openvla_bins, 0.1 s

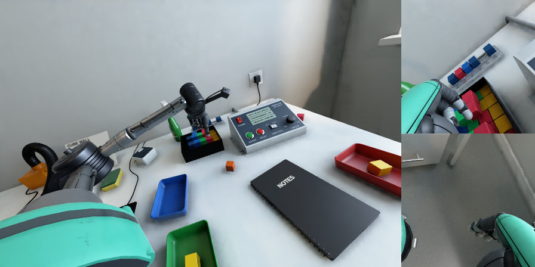R 396 612 -37, 3 96 29, 74 -21 64, 96, tips 15 -12 123, 21 106 124, 4 106 125, -13 107 122, -28 104 102. L 24 -9 588, 26 79 55, 17 53 -83, 16, tips 15 -24 124, 16 -68 125, 6 -43 74, -10 -40 65, -21 -39 59. Base. Head 48 15. Camera 1118, -28 -83 -48

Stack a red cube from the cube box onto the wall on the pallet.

128 128 128 128 128 128 255 128 128 128 128 128 128 128 128 128 128 128 128 128 128 128 130 131 130 128 126 127 51 128 128 128 128 128 128 128 128 128 128 128 128 128 128 128 128 128 128 128 128
